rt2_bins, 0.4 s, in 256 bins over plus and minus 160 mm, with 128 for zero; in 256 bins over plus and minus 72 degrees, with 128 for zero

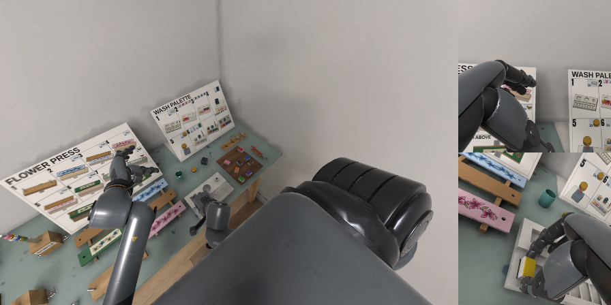R 361 -92 834, 5 10 -99, 99 -14 4, 14, tips 17 25 124, 25 65 125, 6 45 64, -14 42 56. L 548 -7 1073, 42 -64 -65, -91 -29 -30, 96, tips 17 13 122, 29 -106 123, 6 -107 125, -18 -107 121. Base. Camera 108 -46 1535, 48 -38 -79, -62 -78 0

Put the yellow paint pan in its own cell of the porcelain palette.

0 128 129 127 120 131 128 255 128 128 128 128 128 128 128 128 128 128 128 128 128 128 128 128 128 128 0 128 128 128 128 128 128 128 128 128 128 128 128 128 128 128
